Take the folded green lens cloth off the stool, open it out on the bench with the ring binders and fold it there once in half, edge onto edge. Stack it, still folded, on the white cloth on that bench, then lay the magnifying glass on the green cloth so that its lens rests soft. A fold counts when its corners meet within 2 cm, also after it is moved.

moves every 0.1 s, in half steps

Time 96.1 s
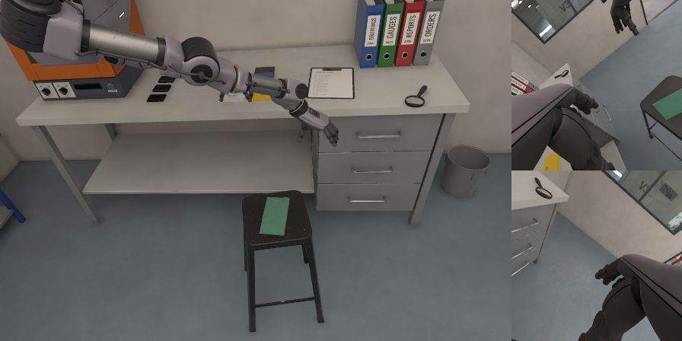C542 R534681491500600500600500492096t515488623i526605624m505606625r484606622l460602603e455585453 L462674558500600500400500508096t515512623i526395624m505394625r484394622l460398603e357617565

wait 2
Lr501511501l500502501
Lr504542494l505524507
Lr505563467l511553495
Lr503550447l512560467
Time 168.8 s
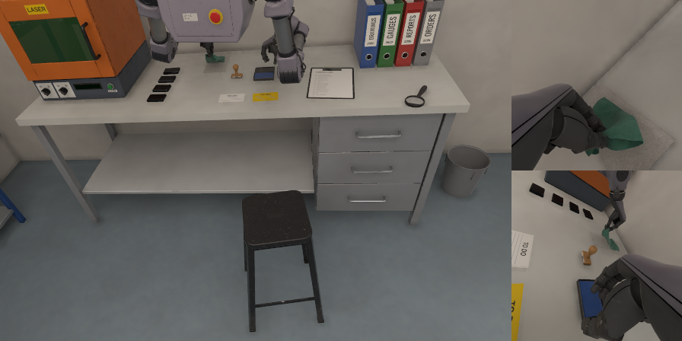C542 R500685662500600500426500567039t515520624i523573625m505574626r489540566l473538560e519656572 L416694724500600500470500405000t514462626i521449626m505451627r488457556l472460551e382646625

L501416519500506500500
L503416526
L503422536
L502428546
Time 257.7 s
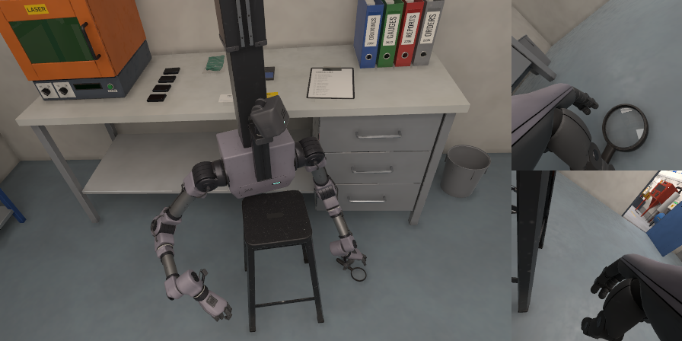C542 R431843419500600500589500455039t515520624i523573626m505574626r489540566l473538560e368792495 L596926516500600500403500476096t515512623i526395624m505395625r489460566l473463559e557810554

L512498487500536500500
L512498487500534500500
L514498487500534500500
L516498488500536500500
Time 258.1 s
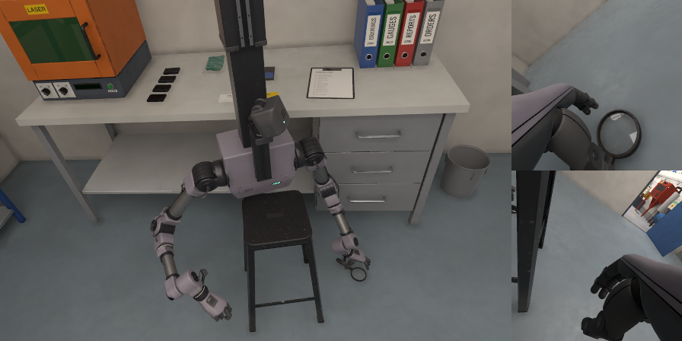C542 R431843419500600500589500455039t515520624i523573626m505574626r489540566l473538560e368792495 L599925513500600500400500502096t515512623i526395624m505395625r489460566l473463559e558809556

L513500489500534500500
L513500491498530499500
L508500492498522499500
L505498495500512500500
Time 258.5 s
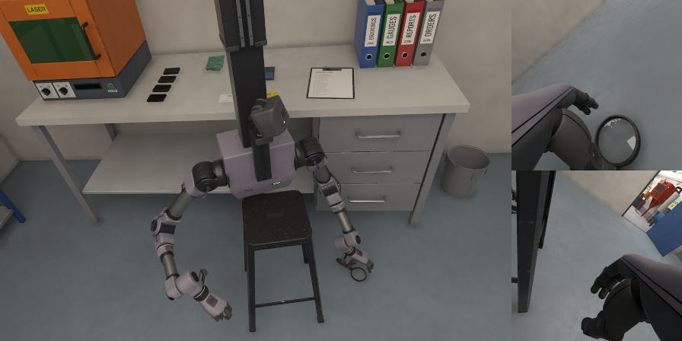C542 R431843419500600500589500455039t515520624i523573626m505574626r489540566l473538560e368792495 L601925512500600500402500521096t515512623i526395624m505395625r489460566l473463559e560808557

hold
hold
hold
hold
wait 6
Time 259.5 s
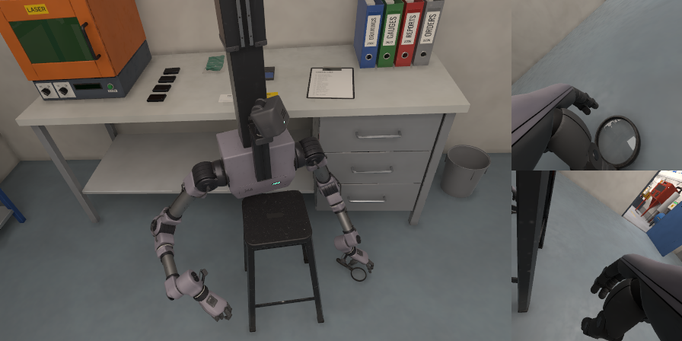C542 R431843419500600500589500455039t515520624i523573626m505574626r489540566l473538560e368792495 L602925511500600500402500522096t515512623i526395624m505395625r489460566l473463559e561807558

hold
L502516494499510498500
L503532490499520498500
L501536490501518498500
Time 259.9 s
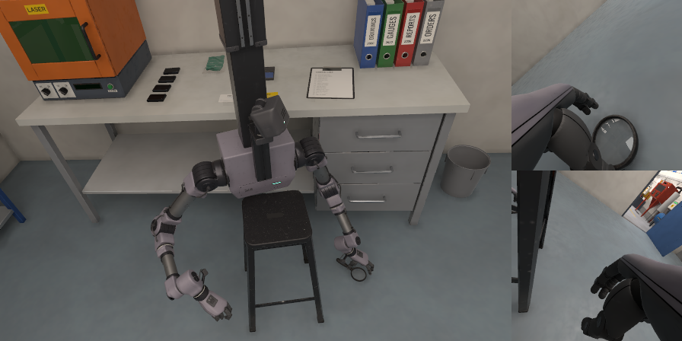C542 R431843419500600500589500455039t515520624i523573626m505574626r489540566l473538560e368792495 L602928511501600499404501529096t515512623i526395624m505395625r489460566l473463559e560809554

L500528494501510498500
L499522498
L499518502
L501514502
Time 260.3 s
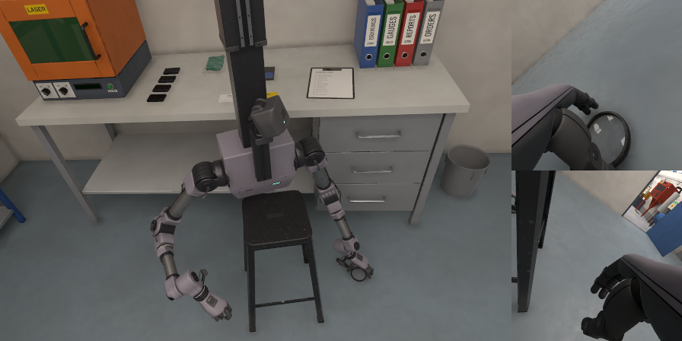C542 R431843418500600500589500455039t515520624i523573626m505574626r489540566l473538560e368792495 L602934510502600499406502533096t515512623i526395624m505395625r489460566l473463559e559811545

L499512502
hold
hold
hold
hold
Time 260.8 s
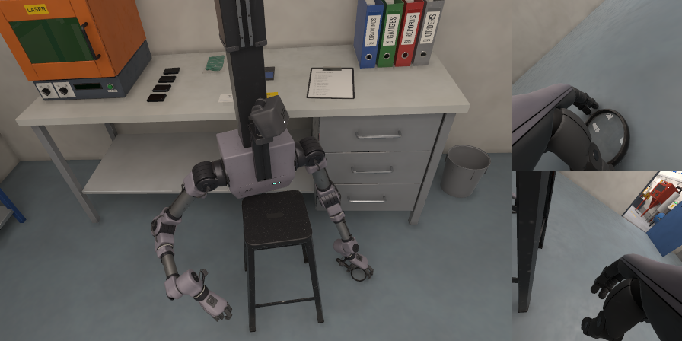C542 R431843419500600500589500455039t515520624i523573626m505574626r489540566l473538560e368792495 L602935510502600499406502533096t515512623i526395624m505394625r489460566l473463559e559811542

Lt500499500
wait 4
Lt499499500
hold
Lt500498500
Lt500496500
Lt500496501
Lt500496501m500501501
hold
Lt501497501m500502501
hold
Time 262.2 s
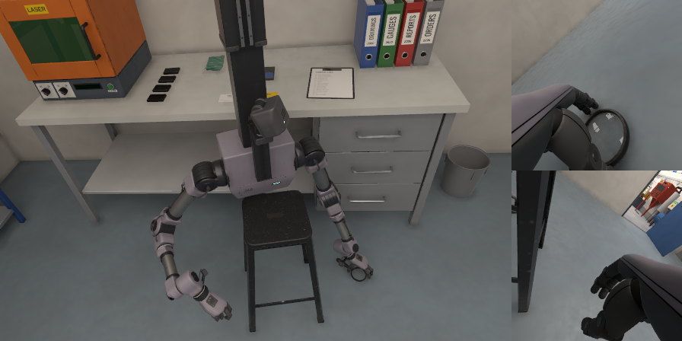C542 R431843419500600500589500455039t515520624i523573626m505574626r489540566l473538560e368792495 L602935510502600499406502533096t515509623i526395624m505394626r489460566l473463559e559811543

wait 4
Lm500502500
Lt501498500
hold
hold
L500504500
hold
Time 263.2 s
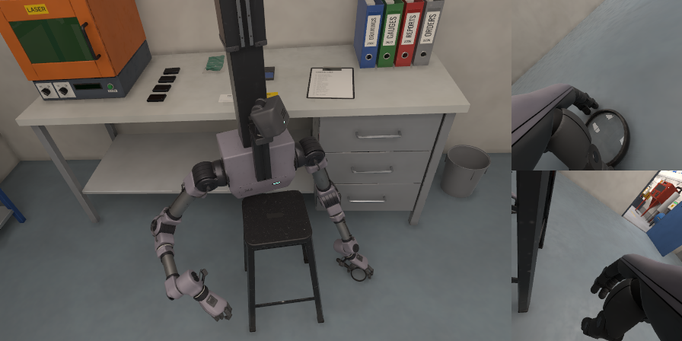C542 R431843419500600500589500455039t515520624i523573626m505574626r489540566l473538560e368792495 L602935510502600499406502533096t516510623i526395624m505395625r489460566l473463559e559811542

L498504499
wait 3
Lm500500501
Lt500489503i500505501m500503501
Lt500487502i499508501m500506500
L498502499t500488502i499507501
